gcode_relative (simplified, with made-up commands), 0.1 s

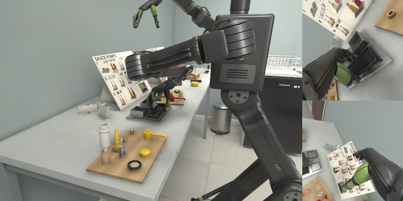R 441 -222 412, 0 0 -100, 82 57 0, 96, tips 15 -12 123, 21 106 124, 4 106 125, -13 107 122, -28 104 102. L 328 -45 34, 2 35 -94, -100 5 0, 58, tips 15 -10 125, 24 -83 125, 6 -83 126, -10 -41 61, -22 -40 56. Base. Camera 90 856 372, 28 -91 -31, -96 -29 0

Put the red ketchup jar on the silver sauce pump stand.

T2 G91 G1 X0.4 Y0.2 Z8.5 A0.0 B0.0 C0.0 S58.1
